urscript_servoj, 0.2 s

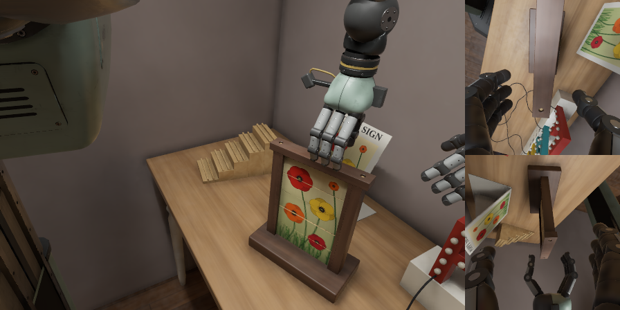R joints 104 13 -142 54 -33 75 -63, 627 -114 1130, -38 48 -79, -78 -62 0, 126, tips 0 -75 145, 23 74 147, 0 74 147, -23 74 147. L joints 104 10 -110 93 -72 14 23, 513 14 1104, -2 0 -100, 86 51 -2, 83, tips 0 51 145, 23 -50 147, 0 -50 147, -23 -50 147. Torso joints 905. Base. Camera 173 -411 1399, 24 82 -53, 96 -28 0
servoj([1.8182, 0.2274, -2.4851, 0.9373, -0.5792, 1.3172, -1.0920]) # right
rq_move(0) # right
set_thumb([0.000, -0.075, 0.145]) # right
set_index([0.023, 0.074, 0.147]) # right
set_middle([0.000, 0.074, 0.147]) # right
set_ring([-0.023, 0.074, 0.147]) # right
servoj([1.8209, 0.1824, -1.9265, 1.6288, -1.2497, 0.2447, 0.3992]) # left
rq_move(87) # left
set_thumb([0.000, 0.051, 0.145]) # left
set_index([0.023, -0.050, 0.147]) # left
set_middle([0.000, -0.050, 0.147]) # left
set_ring([-0.023, -0.050, 0.147]) # left
set_torso([0.905])
set_base([0.000, 0.000, 0.0000])

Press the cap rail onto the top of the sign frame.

servoj([1.8179, 0.2273, -2.4846, 0.9379, -0.5795, 1.3157, -1.0917]) # right
servoj([1.9096, 0.2172, -1.9744, 1.6831, -1.2106, 0.3105, 0.4125]) # left
rq_move(42) # left
set_thumb([0.000, 0.065, 0.145]) # left
set_index([0.023, -0.062, 0.146]) # left
set_middle([0.000, -0.062, 0.146]) # left
set_ring([-0.023, -0.062, 0.146]) # left
